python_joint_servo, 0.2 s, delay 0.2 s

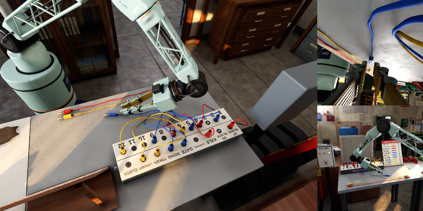R joints 42 56 83 -19 99 -14, 430 -506 57, -81 31 -50, -36 -93 0, 19. Torso joints 15. Base. Camera 361 -997 700, 27 56 -79, 93 -38 5
arm.servo_j([0.737, 0.978, 1.440, -0.324, 1.731, -0.251])
arm.gripper.move(0.019)
torso.move(0.015)
base.move(0.000, 0.000, 0.000)

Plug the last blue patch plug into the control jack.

arm.servo_j([0.741, 0.958, 1.520, -0.342, 1.667, -0.244])
